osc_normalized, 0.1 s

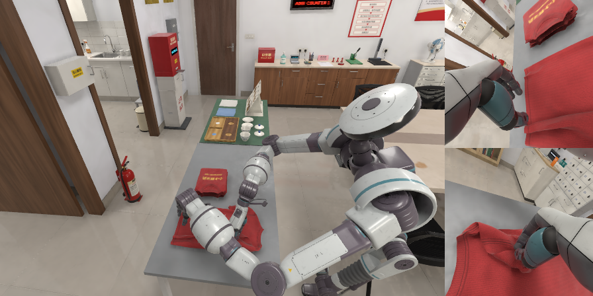R 591 60 36, 1 0 -100, 52 85 0, 0, tips 20 54 150, 27 69 154, 6 68 153. L 879 45 110, 20 14 -97, -40 92 5, 44, tips 22 -26 153, 30 -90 154, 5 -90 154. Base. Camera 544 809 1075, 13 -82 -55, -99 -14 -2

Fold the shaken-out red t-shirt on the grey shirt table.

[-0.004, -0.013, 0.026, 0.022, -0.001, -0.022, 1.00, 0.000, 0.000, 0.000, 0.000, 0.000, 0.000, 0.000, 0.000, 0.000, 0.000, 0.000, 0.000, 0.000, 0.000, 0.000, 0.27, 0.000, 0.000, 0.000, 0.000, 0.000, 0.000, 0.000, 0.000, 0.000, 0.000, 0.000, 0.000]
